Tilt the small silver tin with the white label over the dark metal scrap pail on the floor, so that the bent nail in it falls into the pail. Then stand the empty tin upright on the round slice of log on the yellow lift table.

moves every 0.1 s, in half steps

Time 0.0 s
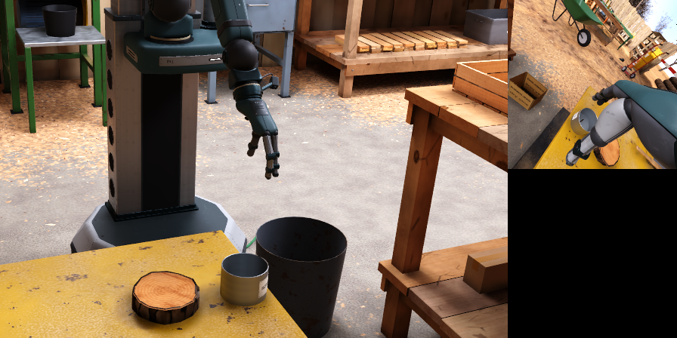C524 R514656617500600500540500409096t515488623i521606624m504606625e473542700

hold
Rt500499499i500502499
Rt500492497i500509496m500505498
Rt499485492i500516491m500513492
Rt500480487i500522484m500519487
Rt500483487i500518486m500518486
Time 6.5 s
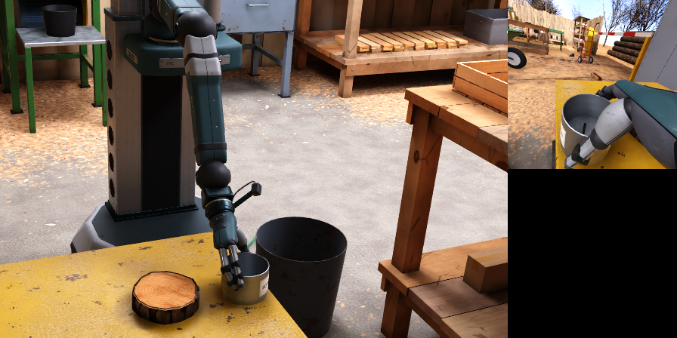C524 R508706582547584472476482405096t515484621i521611622m504601625e472600677

Rt500523505i500485504m500494500
Rt501529505i499481505m500491501
Rm500490501
Rt501522503m500489501
Ri499482504
Rt500521503
hold
R500498500
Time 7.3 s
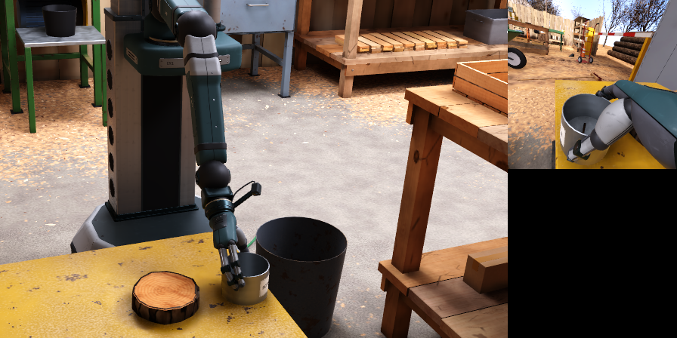C524 R508706582547584472476482405096t515491624i521607623m504600626e471600677

R502476501
R503450502
R506424515500498500500
R512414533500496500500t500522503i499486504m501489500
R524426560500494500500
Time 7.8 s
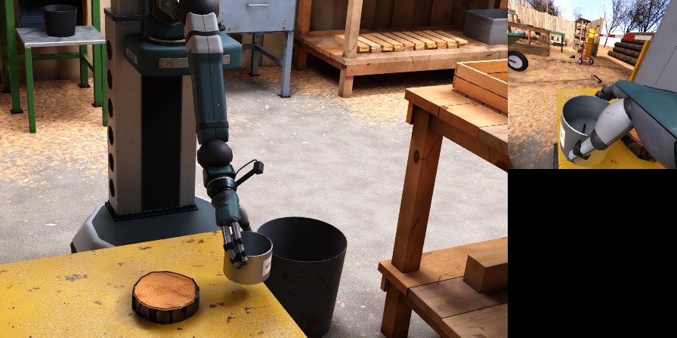C524 R509692585548584473477482404096t515492624i521605623m503600626e472584678

R534450583502490501500
R539476595502488501500
R541494602500488500500
R543500603500486500500
R543500603500486500500
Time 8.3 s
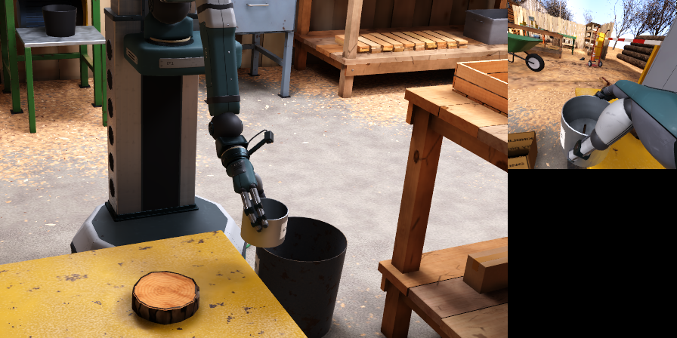C524 R518685611550584478487482403096t515492624i521606623m503600626e478568686

R544502605501486498500
R543502606503484500500
R543500606502484501500
R542500605499482502500
R544500605493476505500
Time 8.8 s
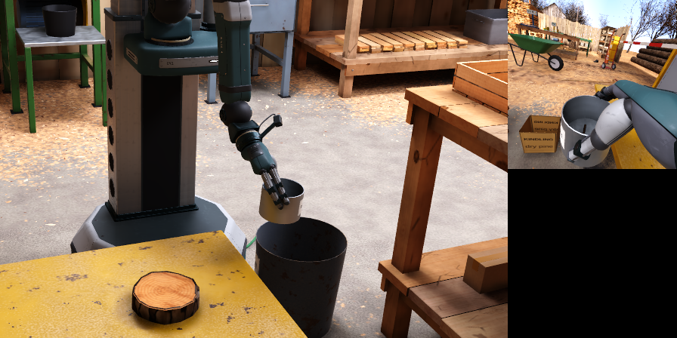C524 R529685639552584485502482402096t515492624i521606623m503600626e487562693

R543500606490472510500
R542500605488470511500
R542500605488468511500
R542500608487466510500
R539500608485466509500
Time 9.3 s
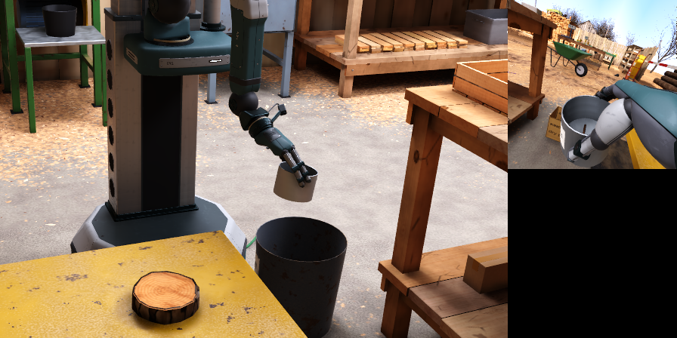C524 R539685667547588490531472409096t515492624i521606623m503600626e498560703

R538500607485466509500
R538500607485466509500
R534500604487466507500
R533500603487466507500i498486503m502489500
R530500603485466506500
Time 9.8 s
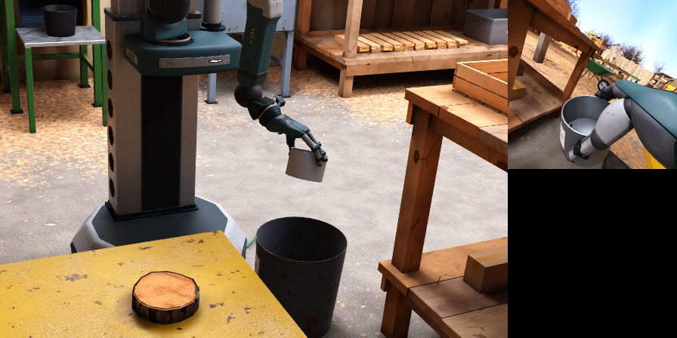C524 R547685695543590491560464429096t515492624i521606623m504600626e509560715

R529500602486466504500
R527500601486466504500
R525500600485466503500
R521502596485466503500
R519502589488470503500
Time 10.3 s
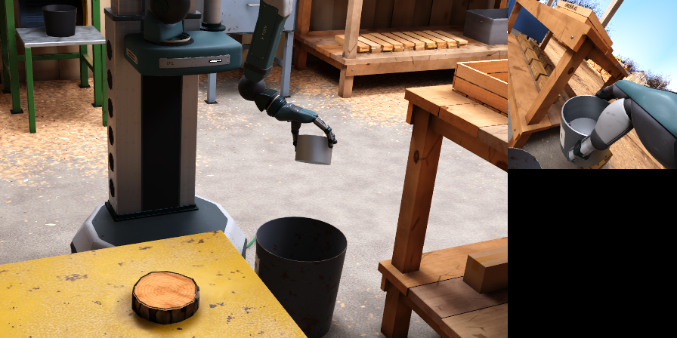C524 R554685722542590491581459458096t515492624i521606623m504600626e518562731

R515500568492476501500
R509500546493484499500
R504500524497492500500
hold
R500498503
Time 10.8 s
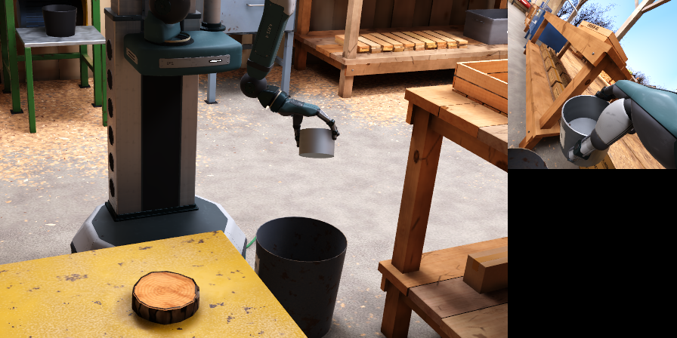C524 R556685732542590492586457471096t515492624i521606623m504600626e521562738

hold
hold
hold
R500506500493496499500
R502512501484490500500
R500518503478486503500
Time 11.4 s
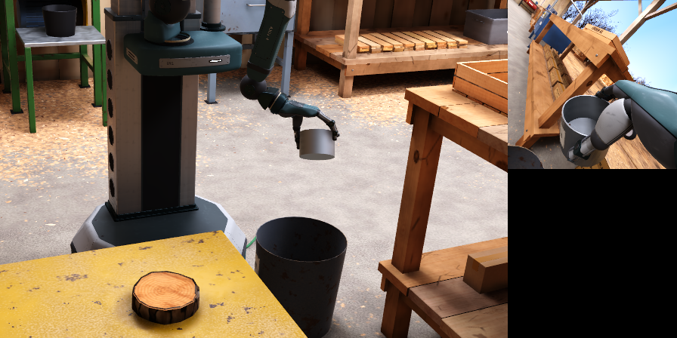C524 R556687732542590487587456478096t515492624i521606623m504600626e522564738

R500522503473484502500
R502522501470484502500
R500524503468482502500
R500524503468482502500
R502526504469484501500
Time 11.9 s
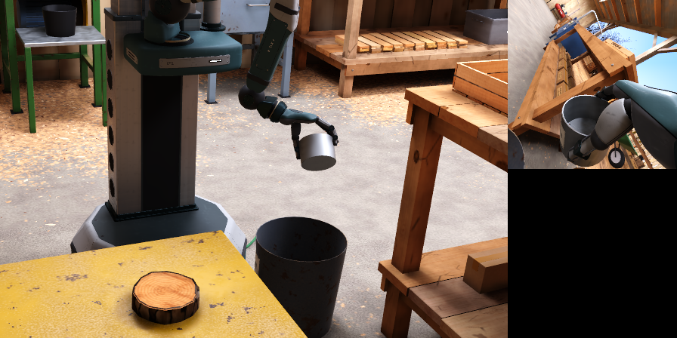C524 R557693732544584468589455506096t515492624i521606623m504600626e526573739

R500526503469484501500
R500526503468484502500
R500526503468484502500
R500526503467484499500
R500526503467486499500
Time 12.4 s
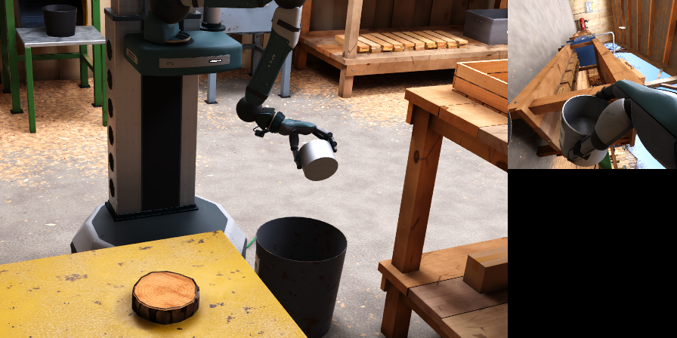C524 R557700732550571451587462532096t515492624i521606623m504600626e529584740

R500526503466486501500
R500526503466486501500
R499528502466486501500
R500528500466488501500t501521503i498488503m501488501
R502528501467488499500
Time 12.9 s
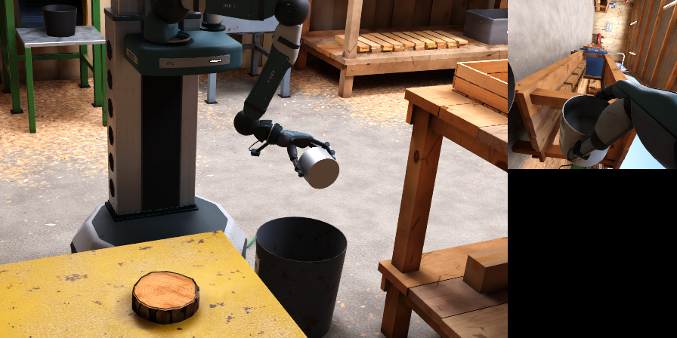C524 R557707732557553437581477553096t515491624i521606623m504600626e531596742

R500528503467488499500
R499528502466488501500
R499528502466488501500
R500528500464490500500
R500528500464490500500
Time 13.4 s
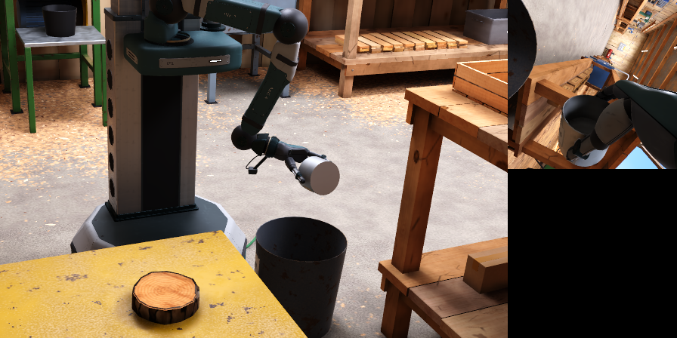C524 R558714732564531429575497566096t516491624i520606623m504600627e531609744

R500528500466490498500
R500528500466492498500t498521503i499488503
R500528500466492501500
R500528500466492501500
R501524498470494499500
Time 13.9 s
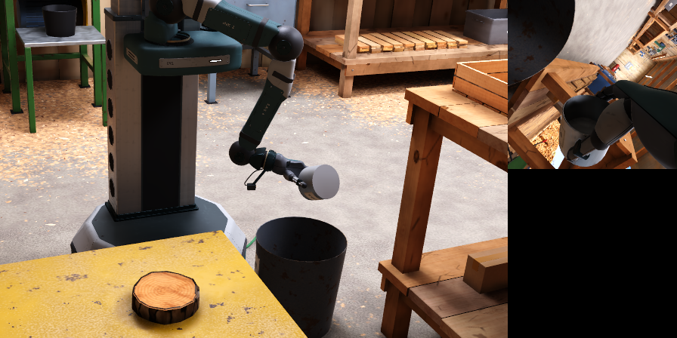C524 R558720732569507428570519569096t515491624i521606623m504600627e529621745

R501518498477496500500
R500512500484498500500
R499506502493498499500
hold
R500500500
hold
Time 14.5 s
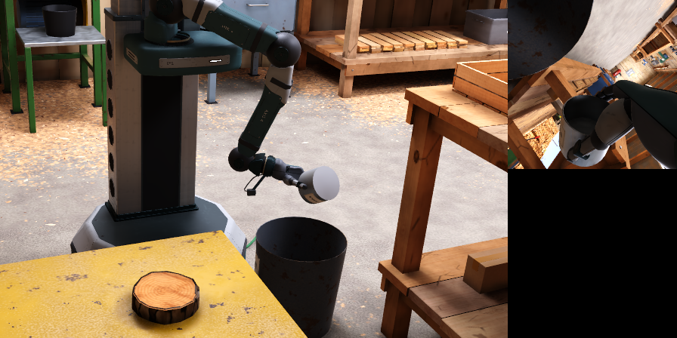C524 R559722732571500429569525568096t515491624i521606623m504600627e528626746

R500498497502502501500
R494488482510506500500
R487474462518514499500
R481462441527522498500
R476452427532526498500
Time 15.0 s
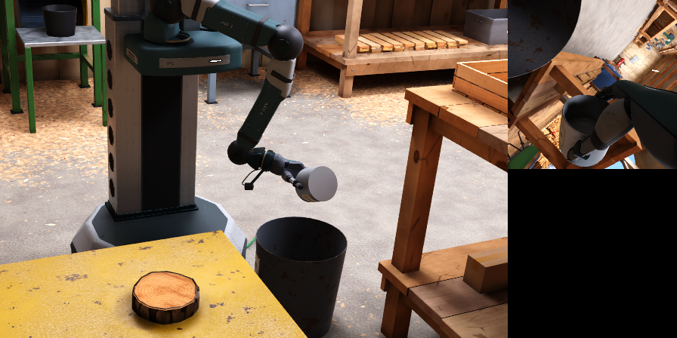C524 R555716722562512422577514563096t515491624i521606623m504600627e529619739

R472448419535530495500
R471448415536532493500
R469452414536532493500
R467452413536534490500
R466454414534534489500
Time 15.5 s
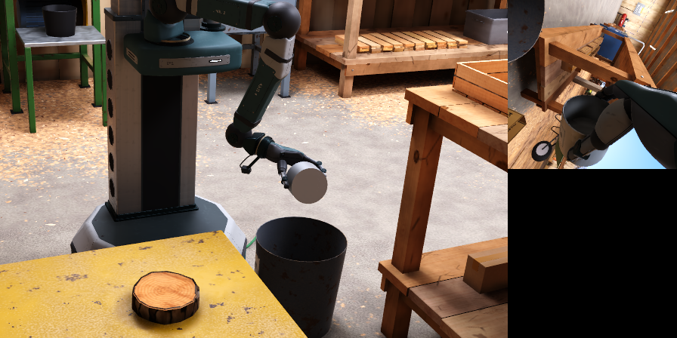C524 R546704699538537416592490537096t515491624i521606623m504600627e524600721

R465456416533534488500
R463460414531534487500
R462462413531534484500
R461464415531534484500
R458466415529534482500
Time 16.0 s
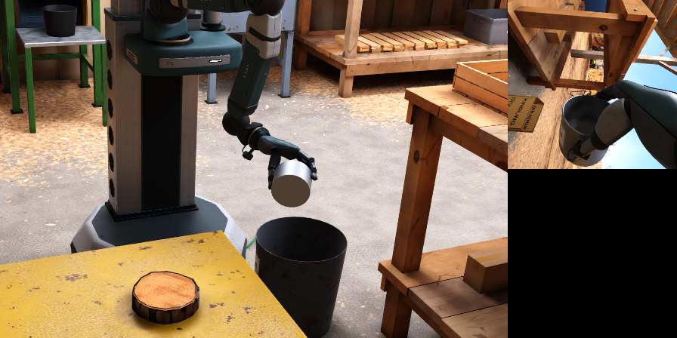C524 R536694677519559421596471501096t515491624i521606623m504600627e512583705

R458466415528534481500
R456468414528534481500t498521503i500488503
R453470414527536478500
R452472413526536477500
R452476413526534477500
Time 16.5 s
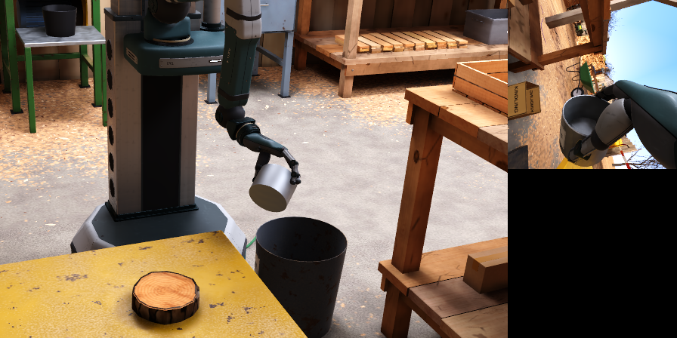C524 R523687654508576435582457461096t514491624i522606623m505600627e496570696

R449478413524534476500
R446480414523534475500
R446482414521534473500
R446484411521534473500t501521503m500488500
R443488411520534472500
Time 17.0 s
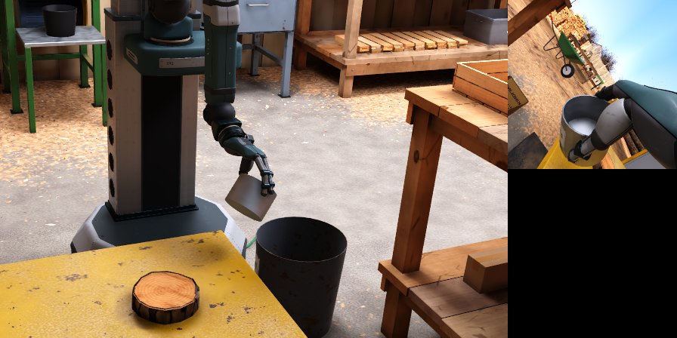C524 R510682631510586450552453428096t514491624i522606623m504600627e481563690

R440490411518534471500
R440494411518534471500
R439496410518534471500
R437500412517534470500
R436500410514534470500
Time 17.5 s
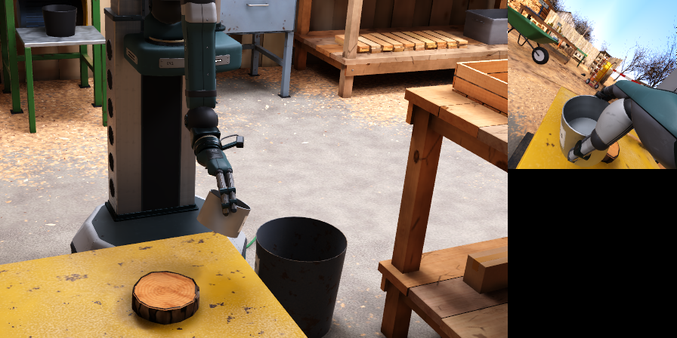C524 R494682607521590461511458410096t514492624i521606623m504600627e469564684

R436502410514534470500
R437500409513534467500t502521503i498488503
R437502409512534466500
R434504409511534468500
R433508411509532469500
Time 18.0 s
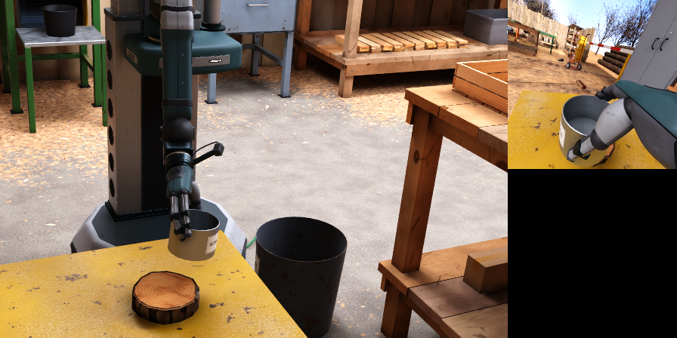C524 R478682582536586463470473408096t515492624i521606623m504600627e459573679

R438518415507528475500
R446528424505520484500
R461528443502512491500
R473522463500506497500
R485514483
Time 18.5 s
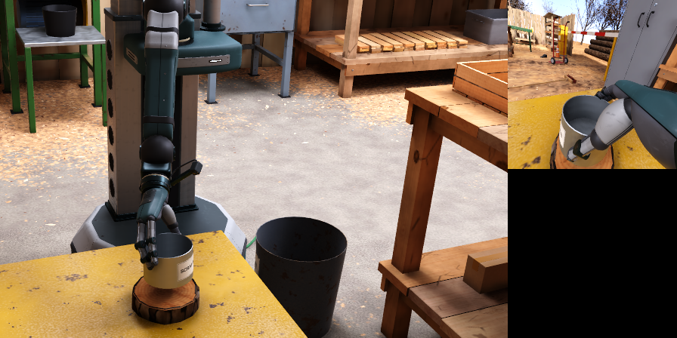C524 R468688566540583461455480413096t515492624i520606623m504600627e453588674

hold
hold
hold
R500516500499498502500t499521503
R500530500499498504500
R502534501499496504500
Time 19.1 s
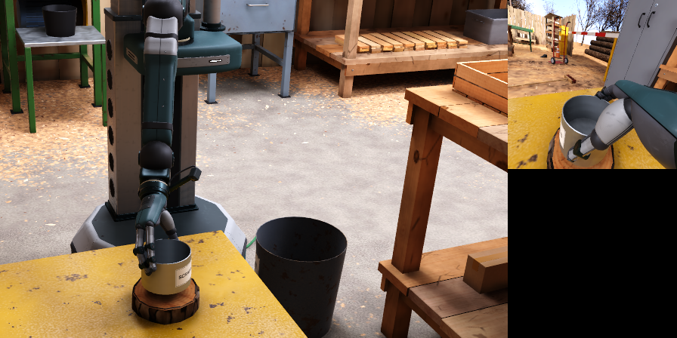C524 R467692566539583460456479413096t515492624i521606623m504600627e453592674

R502526501
R500520500
R500516500
R500510500
hold
